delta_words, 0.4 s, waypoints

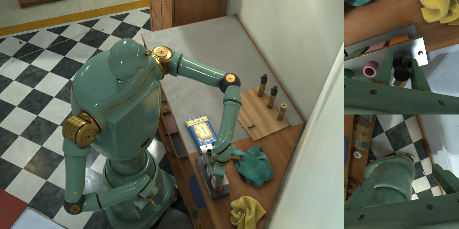R -138 1659 737, 0 100 0, -63 0 -77, 110. L 179 1477 803, 0 100 1, -23 1 -97, 31. Base. Camera 2423, -1 79 61, 100 2 0

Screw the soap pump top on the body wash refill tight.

R left 1 up 1 L right 1 tipnear 1 cw 55 close 10 B500500500
